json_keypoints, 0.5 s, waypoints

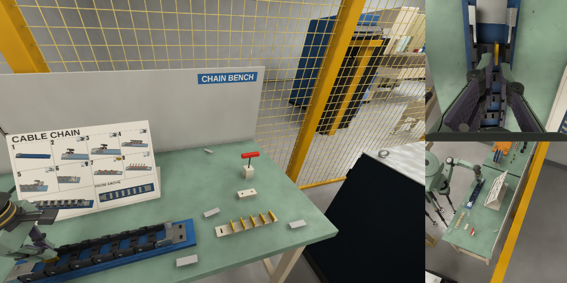R 554 291 78, 10 0 -100, 99 -6 10, 8. Base. Head -20 31. Camera 240 -31 502, 80 -29 -52, -34 -94 0
{"arm": {"points": [542.0, 291.9, 197.3, 539.8, 292.1, 76.5, 567.6, 290.5, 79.3]}, "base": [0.0, 0.0, 0.000], "head": [-0.350, 0.548]}

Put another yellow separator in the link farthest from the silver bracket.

{"arm": {"points": [521.5, 110.7, 207.6, 513.5, 106.1, 86.8, 542.2, 122.3, 88.9]}, "base": [0.0, -0.1, 0.000]}
